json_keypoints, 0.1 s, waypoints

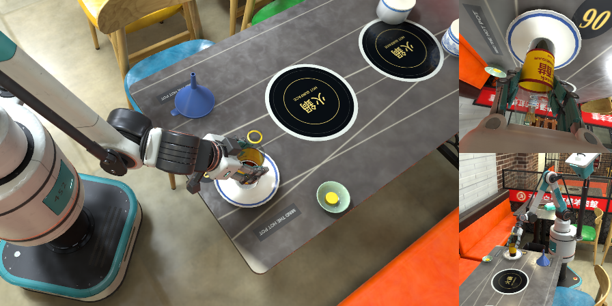R 633 91 106, 53 41 -74, -62 78 0, 63. Camera 625 -322 918, -5 46 -88, 98 18 4
{"arm": {"points": [569.4, 41.7, 195.5, 658.6, 58.7, 106.6, 606.9, 124.0, 106.3]}}

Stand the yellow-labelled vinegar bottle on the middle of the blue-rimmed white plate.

{"arm": {"points": [569.2, 41.9, 195.4, 670.6, 42.6, 106.3, 594.3, 139.7, 105.8]}}
